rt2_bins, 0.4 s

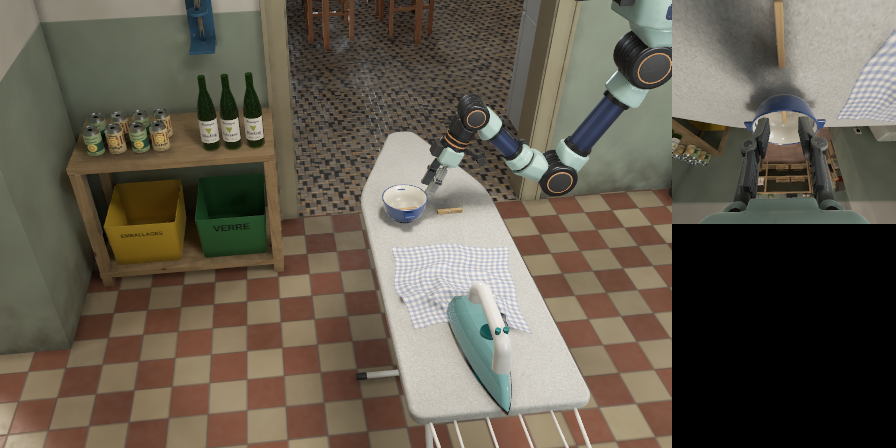R 483 -84 982, 41 -5 -91, 11 99 -1, 37. Base. Camera 1014 1285 1985, -15 -77 -62, -98 21 -2

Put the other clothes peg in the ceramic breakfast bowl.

0 86 134 113 128 130 128 157 128 128 128
